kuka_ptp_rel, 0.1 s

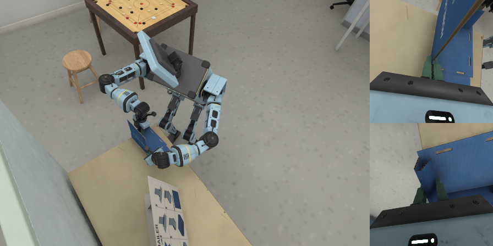R joints 134 22 -90 106 90 -93 102, 495 -58 873, 16 -5 -99, 32 95 0, 22. L joints 114 25 -66 64 -65 88 -69, 608 76 879, -24 -66 -71, -95 32 2, 3. Torso joints 281. Base. Camera 1119 544 2251, -50 -23 -83, -48 88 4

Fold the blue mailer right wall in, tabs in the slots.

R: PTP_REL {A1 -0.01, A2 -0.03, A3 -0.01, A4 -0.05, A5 0.00, A6 0.00, A7 -0.02}
R: GRIP(13.5)
L: PTP_REL {A1 0.00, A2 -0.01, A3 0.00, A4 -0.05, A5 0.01, A6 0.02, A7 -0.04}
L: GRIP(0.0)
